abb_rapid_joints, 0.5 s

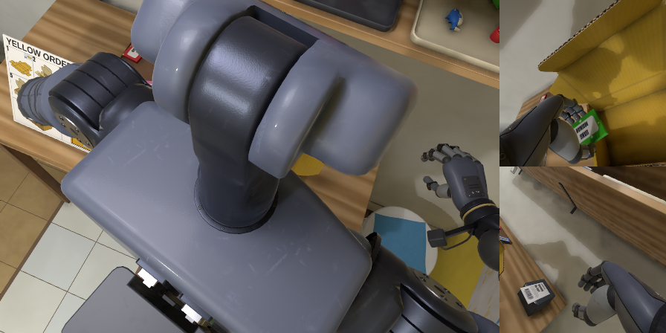R joints 34 85 -66 127 -37 -4 105, 449 -223 1109, 40 35 -85, 63 57 53, 30, tips 15 24 124, 21 69 125, 4 70 125, -12 70 122, -28 72 109. L joints -2 50 -70 138 -23 -98 102, 241 202 934, 0 0 -100, -89 -47 0, 50, tips 15 -13 124, 22 -79 125, 4 -79 125, -12 -78 122, -27 -75 109. Torso joints 877. Base. Camera -58 -62 1812, 36 18 -91, 59 -80 8
T_ROB_R: MoveAbsJ [34.4,84.8,-66.0,126.8,-37.2,-3.8,104.8], vmax, fine, tool0;
T_ROB_R: g_MoveTo 30.2;
T_ROB_R: Set_thumb [14.6,24.4,123.9];
T_ROB_R: Set_index [21.0,69.3,125.3];
T_ROB_R: Set_middle [4.3,69.8,125.3];
T_ROB_R: Set_ring [-12.5,69.9,121.7];
T_ROB_R: Set_little [-27.8,72.0,109.4];
T_ROB_L: MoveAbsJ [-2.0,50.4,-70.5,138.4,-22.9,-98.4,102.4], vmax, fine, tool0;
T_ROB_L: g_MoveTo 50.3;
T_ROB_L: Set_thumb [15.1,-13.4,124.2];
T_ROB_L: Set_index [21.6,-78.8,125.4];
T_ROB_L: Set_middle [3.9,-78.8,125.1];
T_ROB_L: Set_ring [-12.5,-78.3,121.9];
T_ROB_L: Set_little [-27.2,-75.1,109.1];
Set_torso [877.2];
Set_base [0.0,0.0,0.0];

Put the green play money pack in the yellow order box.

T_ROB_R: MoveAbsJ [34.2,84.8,-65.9,126.9,-37.4,-3.9,104.8], vmax, fine, tool0;
T_ROB_R: Set_thumb [14.7,24.4,123.9];
T_ROB_R: Set_index [21.0,69.2,125.2];
T_ROB_R: Set_middle [4.3,70.2,124.9];
T_ROB_R: Set_ring [-12.5,70.4,121.2];
T_ROB_R: Set_little [-27.6,71.4,109.4];
T_ROB_L: MoveAbsJ [6.1,35.8,-77.0,122.9,-23.5,-90.3,91.8], vmax, fine, tool0;
T_ROB_L: g_MoveTo 35.3;
T_ROB_L: Set_thumb [15.3,-29.3,122.2];
T_ROB_L: Set_index [21.4,-70.9,124.5];
T_ROB_L: Set_middle [3.9,-74.8,124.3];
T_ROB_L: Set_ring [-12.3,-76.2,121.7];
T_ROB_L: Set_little [-27.2,-74.9,109.1];
Set_base [0.1,0.0,0.0];
